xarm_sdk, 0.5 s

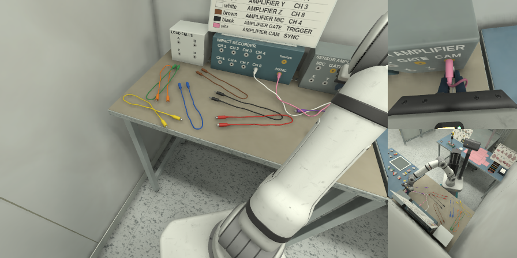R 467 -515 52, 48 -29 -83, -53 -85 -1, 11. Base. Head -10 49. Camera -2 138 475, 64 -11 -76, -17 -98 0
arm.set_servo_cartesian([467.0, -514.7, 52.2, -179.3, -34.2, -32.7])
arm.set_gripper_position(84)
base.move(0.0, 0.0, 0.0)
head.move(-10.0, 49.2)

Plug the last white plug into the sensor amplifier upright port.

arm.set_servo_cartesian([463.1, -512.2, 51.6, -180.0, -34.3, -32.6])
arm.set_gripper_position(0)
base.move(-0.1, 0.0, 0.0)
